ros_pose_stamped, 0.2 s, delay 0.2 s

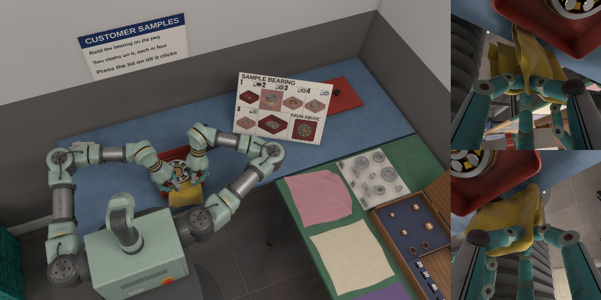R 301 -278 141, -29 21 -93, -86 -48 15, 4, tips 0 -11 144, 8 5 143, -8 4 143. L 302 -193 142, -28 -34 -90, 87 -48 -10, 3, tips 0 11 144, 9 -3 143, -8 -4 143. Base. Camera -441 -119 1560, 50 -19 -84, -35 -94 1
right_pose: {position: {x: 0.3011, y: -0.2775, z: 0.1408}, orientation: {x: -0.842, y: 0.507, z: 0.180, w: 0.018}}
right_gripper: {position: 0.0038}
right_thumb: {thumb_x: 0.0000, thumb_y: -0.0113, thumb_z: 0.1437}
right_index: {index_x: 0.0077, index_y: 0.0049, index_z: 0.1428}
right_middle: {middle_x: -0.0083, middle_y: 0.0041, middle_z: 0.1433}
left_pose: {position: {x: 0.3023, y: -0.1926, z: 0.1418}, orientation: {x: 0.832, y: 0.507, z: -0.213, w: 0.072}}
left_gripper: {position: 0.0034}
left_thumb: {thumb_x: 0.0000, thumb_y: 0.0112, thumb_z: 0.1435}
left_index: {index_x: 0.0085, index_y: -0.0032, index_z: 0.1432}
left_middle: {middle_x: -0.0076, middle_y: -0.0044, middle_z: 0.1430}
base: {forward: 0.0000, left: 0.0000, turn_left: 0.000}

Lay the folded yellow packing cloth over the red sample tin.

right_pose: {position: {x: 0.3252, y: -0.2778, z: 0.1275}, orientation: {x: -0.842, y: 0.508, z: 0.180, w: 0.019}}
right_gripper: {position: 0.0000}
right_thumb: {thumb_x: 0.0000, thumb_y: 0.0012, thumb_z: 0.1373}
right_index: {index_x: -0.0075, index_y: -0.0044, index_z: 0.1317}
right_middle: {middle_x: 0.0091, middle_y: -0.0050, middle_z: 0.1318}
left_pose: {position: {x: 0.3268, y: -0.1931, z: 0.1283}, orientation: {x: 0.832, y: 0.508, z: -0.213, w: 0.072}}
left_gripper: {position: 0.0000}
left_thumb: {thumb_x: 0.0000, thumb_y: -0.0016, thumb_z: 0.1364}
left_index: {index_x: -0.0091, index_y: 0.0056, index_z: 0.1313}
left_middle: {middle_x: 0.0094, middle_y: 0.0048, middle_z: 0.1311}
